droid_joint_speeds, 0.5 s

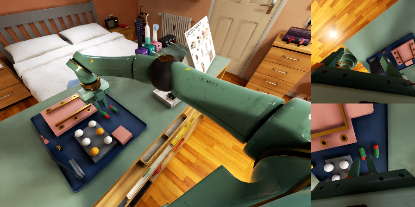R joints 92 -1 -92 45 -125 102 -5, 598 -20 69, -1 0 -100, 34 -94 0, 21. L joints 144 74 -106 115 -122 141 -131, 371 370 323, 1 0 -100, 87 -50 0, 110. Torso joints 308. Base. Head -30 47. Camera 147 -39 503, 59 -34 -73, -50 -87 0

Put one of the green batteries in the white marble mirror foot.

[-0.06, -0.07, -0.01, -0.14, 0.00, -0.06, -0.02, 0.81, 0.00, 0.00, 0.00, 0.00, 0.00, 0.00, 0.00, 0.00, 0.000, 0.000, 0.000, 0.000, 0.00, 0.00]
